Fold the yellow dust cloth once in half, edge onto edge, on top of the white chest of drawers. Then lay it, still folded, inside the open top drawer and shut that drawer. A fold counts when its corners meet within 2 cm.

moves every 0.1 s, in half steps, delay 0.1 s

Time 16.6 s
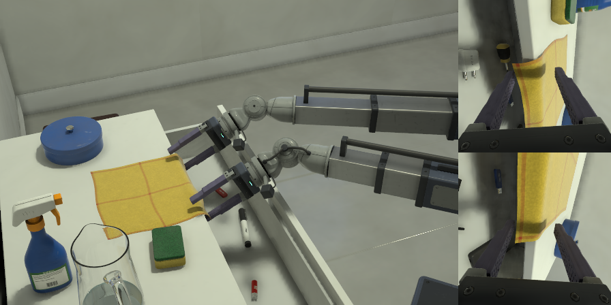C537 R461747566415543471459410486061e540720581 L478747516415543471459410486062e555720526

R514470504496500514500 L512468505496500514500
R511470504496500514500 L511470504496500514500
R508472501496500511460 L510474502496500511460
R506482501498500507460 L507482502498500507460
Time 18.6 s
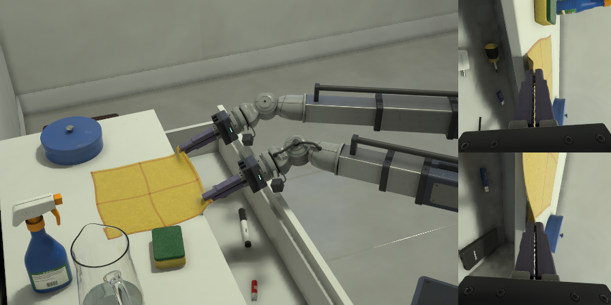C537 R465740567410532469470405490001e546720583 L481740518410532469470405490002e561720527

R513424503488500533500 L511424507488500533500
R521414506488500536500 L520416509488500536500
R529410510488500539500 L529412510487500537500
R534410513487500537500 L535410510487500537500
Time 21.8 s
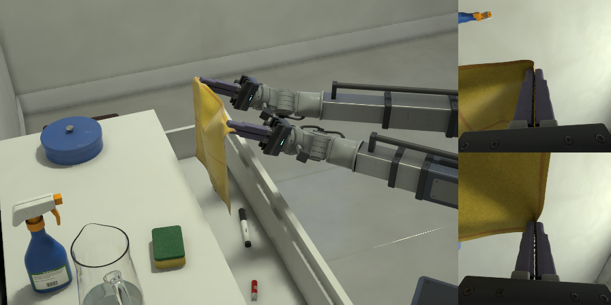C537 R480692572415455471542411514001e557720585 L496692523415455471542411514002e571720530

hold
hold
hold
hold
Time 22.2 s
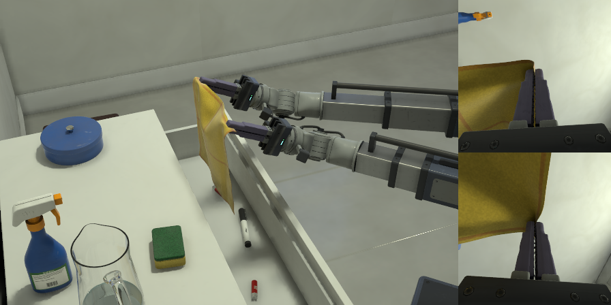C537 R480692572415455471542411514001e557720585 L496692523415455471542411514002e571720530

hold
hold
hold
hold
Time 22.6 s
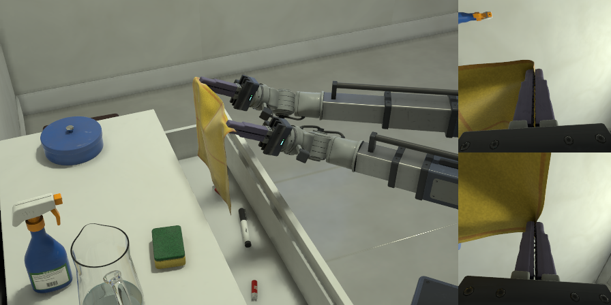C537 R480692572415455471542411514001e557720585 L496692523415455471542411514002e571720530

hold
hold
hold
hold
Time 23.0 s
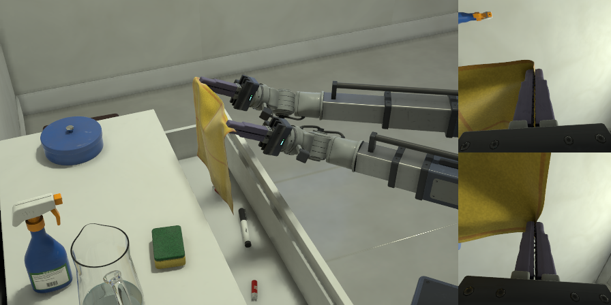C537 R480692572415455471542411514001e557720585 L496692523415455471542411514002e571720530

hold
hold
hold
hold
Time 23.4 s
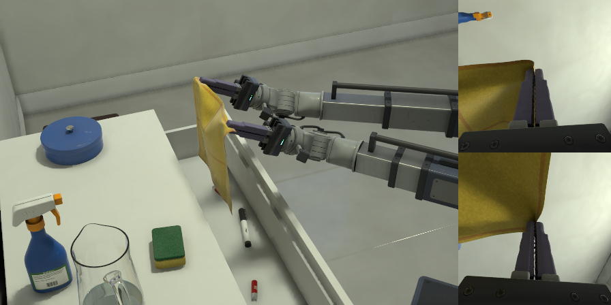C537 R480692572415455471542411514001e557720585 L496692523415455471542411514002e571720530

R502512499502500493500 L503512500502500493500
R500528500506500485500 L501528502506500485500
R499548498508500475500 L500548500509500477500
R493560498510500471500 L493560498510500471500
R478562492510500471500 L477562491510500471500
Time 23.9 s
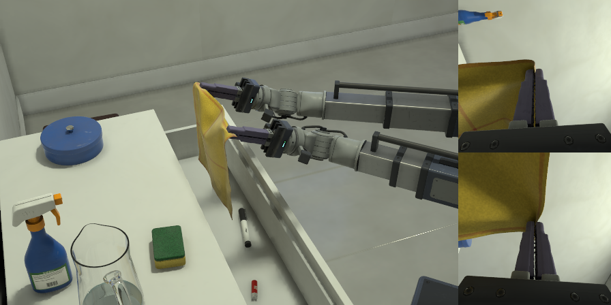C537 R479698571412464470534407511001e559720586 L496698523412464470534407511002e573720530

R457554486510500474500 L458556483510500474500
R434540477508500481500 L435542478508500481500
R422526471505500488500 L423526473505500488500
R418516469504500492500 L416514471502500493500
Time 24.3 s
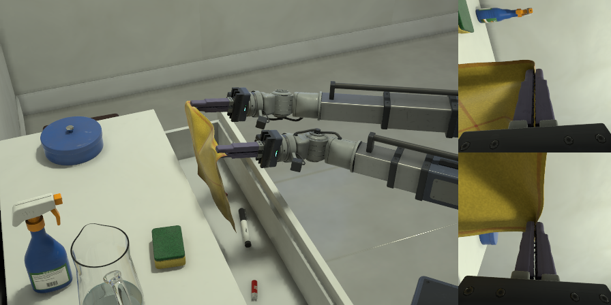C537 R471709569407482468517402506001e554720584 L488709520407482468517402506002e568720529

R416510471501500494500 L415510469501500494500
R418504469 L418506469502502496500
R416502468500502497500 L416504468
R416500471 L418500469502502499500
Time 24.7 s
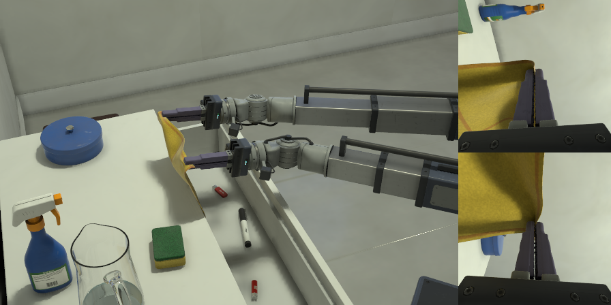C537 R453711563406486468513401505001e537720580 L470711514406486468513401504002e552720525

R416500468502502499500 L416500471
R418500469502504499500 L418498469499504498500
R418500469500506497500 L418500469500506497500
R425508472501510494500 L425508472501512494500
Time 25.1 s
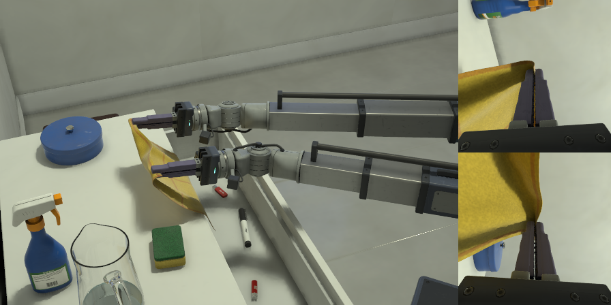C537 R435712557406487470512401504001e520720574 L452712508406487470512401504002e535720520

R436518475502514490500 L436520475502514490500
R462536485506510482500 L462536485506510482500
R485552494508504475500 L486552496508504475500
R516556510507500474500 L516554507507498474500
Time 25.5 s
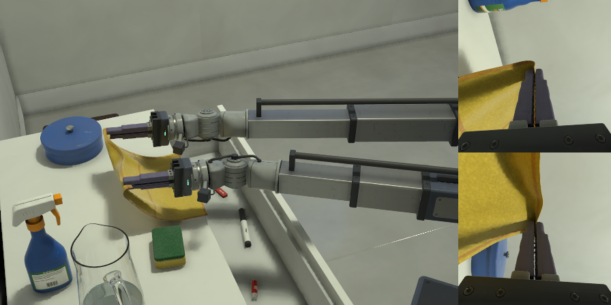C537 R422717551403494476506400501001e508720566 L438717503403494477506400501002e524720513

R542552517505494475500 L542550517507492476500
R567544525505490478500 L566544523506488479500
R577538530506488482500 L577540527505488481500
R569532524506488485500 L569532524504490483500
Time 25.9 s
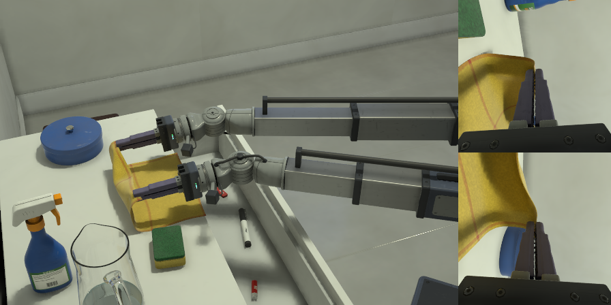C537 R429727554404511473489401497001e514720570 L445727506404511473490401497002e530720517

R552524519505492488500 L552524519504494489500
R530514509 L530514511504496492500
hold
R503500500499500498500
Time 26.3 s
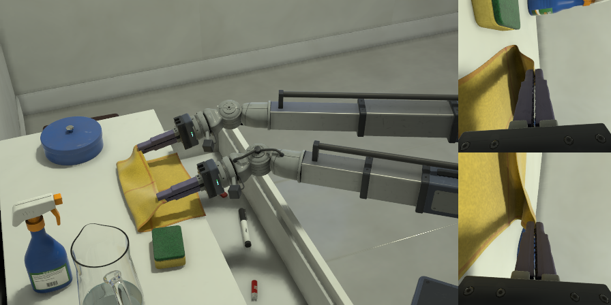C537 R440732558407520469481402493001e523720575 L456732509407520469481402493002e538720522

hold
hold
R518496506 L517496504
R537498511502500499500 L533498509
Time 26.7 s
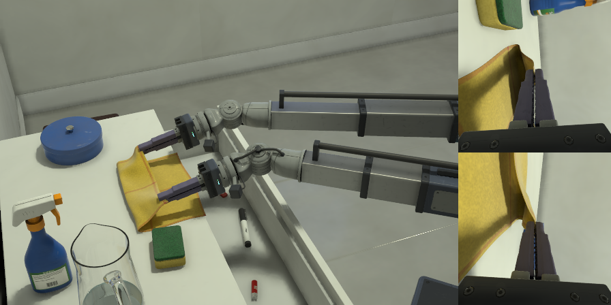C537 R440733558407520469481402494001e523720576 L456733510407520468481402493002e538720522

R554500515 L550500513500500497500
R560504516502500496500 L556504514502500496500
R559508518501500494500 L557508515502500493500
R558514517502500493500 L555514517504500492500
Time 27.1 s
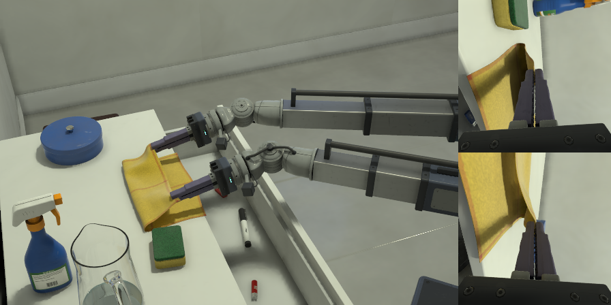C537 R449734560407521469480402493001e532720577 L465733512408521468480402493002e546720523

R552524516504500489500 L552524519504500489500
R546532514506500485500 L544532516506500485500
R527530511506500485500 L529530510506500485500
R512522505505500488500 L514522504504500489500
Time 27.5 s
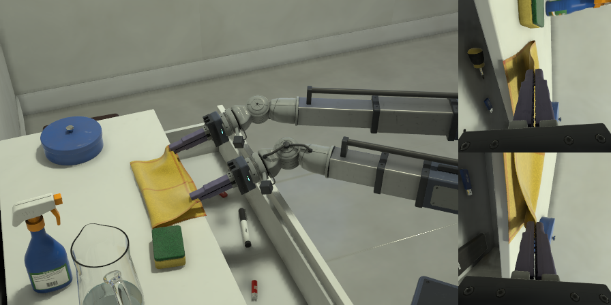C537 R460738564409529469473404491001e541720580 L475738515409529469473404490002e555720525

R504512502 L504512502502500493500
R503504500
hold
hold
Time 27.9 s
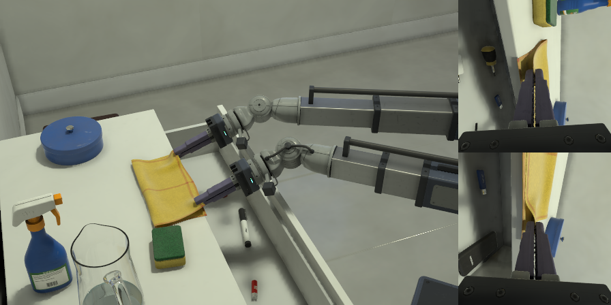C537 R461741564411534470468406489001e542720580 L477741515411534470468406489002e556720525

R500496500500500500514 L500496500500500500515
R500494500498500501512 L500494500498500501512
R500490500498500504500 L500490500500500503500
R504488502 L503488500498500504500
R511492504 L510490502
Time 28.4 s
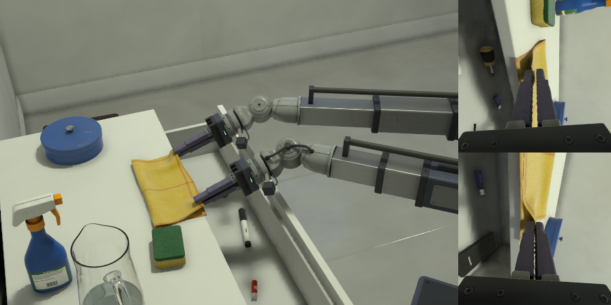C537 R461740564410533470469405490007e542720580 L477741515411533469469406489009e556720525

R522496508500500500504 L518494506
R532496510 L530498511
R533500512500500497531 L540502514502500499531
R522516508502500490500 L532518510505500491500
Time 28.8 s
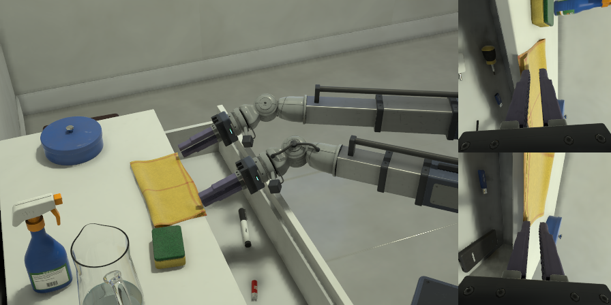C537 R466740566410532470470405490013e546720581 L481740517410532469470405490014e559720526

R508532501507500484540 L515534506507500484540
R497538497508500481535 L500538500506500482540
R493532498506500482500 L496532498504500483540
R494518499 L496518498502500490538
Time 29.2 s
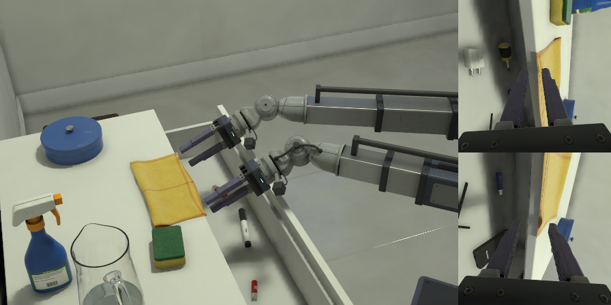C537 R467747566414542471460409486048e546720581 L484746518414542471460409486026e561720526

L499506498502500496500
hold
R503498500
L501498502
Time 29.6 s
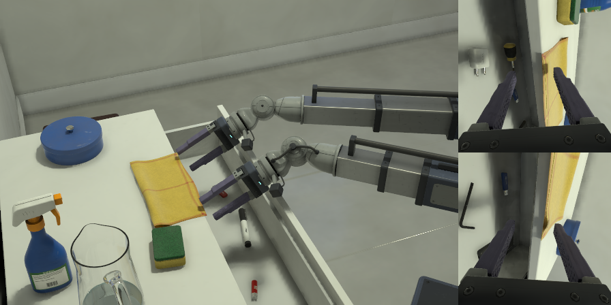C537 R466748566416545472457411486060e544720581 L483748517416545471457411485060e559720526

hold
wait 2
R486498496 L486498493
R472502492502500499500 L471502487502500499500
R464512488503500495500 L464510485503500495500
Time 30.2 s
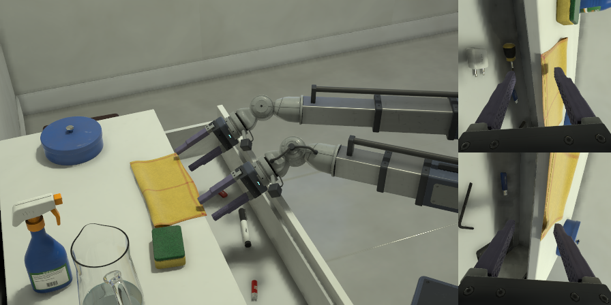C537 R465748566416546472457411486060e543720580 L481748517416546471457411485060e558720526

R470518491502500490500 L471518490502500490500
R483516496502500490500 L485516494502500490500
R497512500502500493500 L496512498502500493500
hold
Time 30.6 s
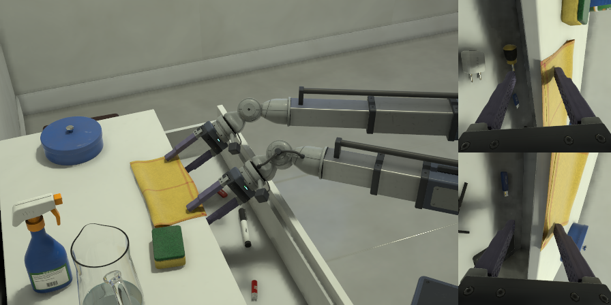C537 R459752564419551473452414484060e536720579 L476752515419551472452414483060e551720524

hold
hold
R521502506 L522502508
R536498512500498500479 L537498513500500500480
R526484510496498508500 L528482508496500508500
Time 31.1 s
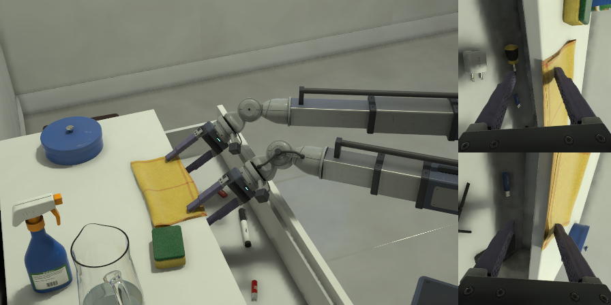C537 R461752564419552473451414484061e536719579 L477752515419552472451414483060e551719524

R501468502494500515500 L503466500496500517500
R493460498494500518500 L494460499495500519500
R499458498494500521500 L498460501494500518500
R504462502494500518500 L503462500493500516500
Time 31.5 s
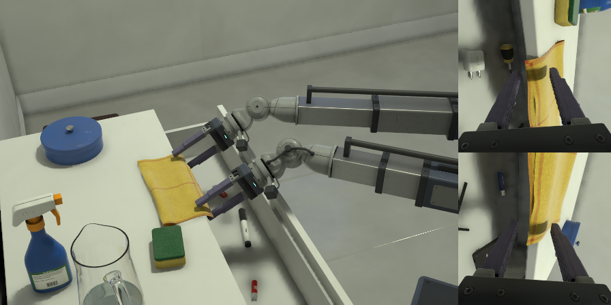C537 R463747565415544471458410486046e541720580 L480747516415544471459410485041e557720525

R504468502496500514460 L503468500496500514460
hold
L501494502
R502500499499500498500 L503500500499500498500
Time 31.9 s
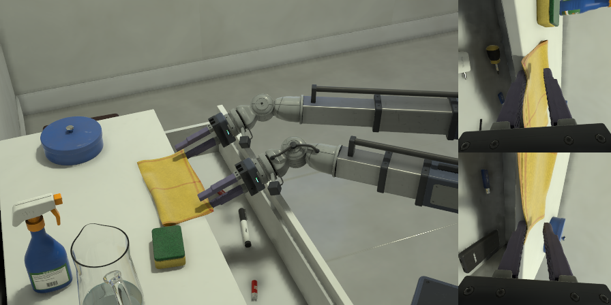C537 R463742566411535470467406488021e544720581 L480742516411535470467406488022e559720526

R502502499500500497500 L503502500
R502502499 L502502499500500497500
R500502500 L500502500
hold
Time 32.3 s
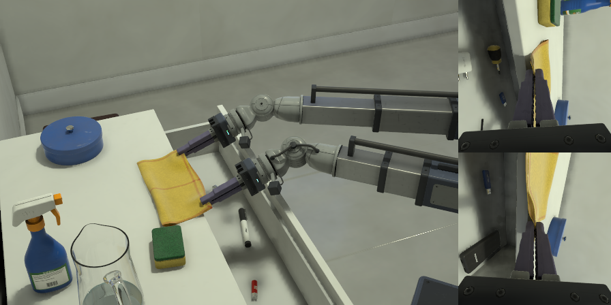C537 R463742565412536470466407488002e543720581 L480742516412536470466407489002e559720526

hold
R503498500500500500500
hold
R503496500 L503496500
R510484502498500507500 L510484502498500507500
R518466506496500514500 L518466506496500514500
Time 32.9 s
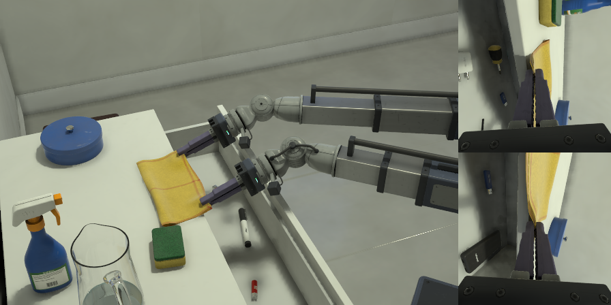C537 R463743565412536470466407488002e543720581 L480743516412536470466407488002e559720526

R533448512492500522500 L533448514492500522500
R543434521489500527500 L543436524490500529500
R552432538490500529500 L550432539490500529500
R550436552490500526500 L549438550490500526500
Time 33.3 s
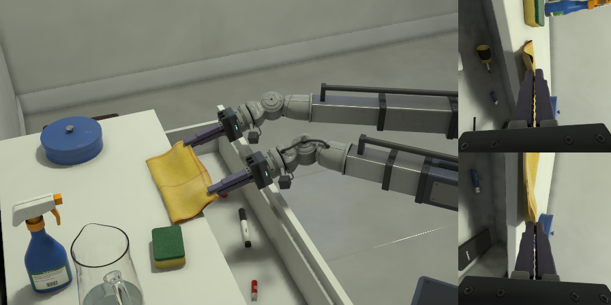C537 R469734567408523468478403493002e551720583 L486734519408523469478403493002e566720528

R539452548492500519500 L539452548492500519500
R526468538495500512500 L528468537495500512500
R514482520498500507500 L514482520498500507500
hold
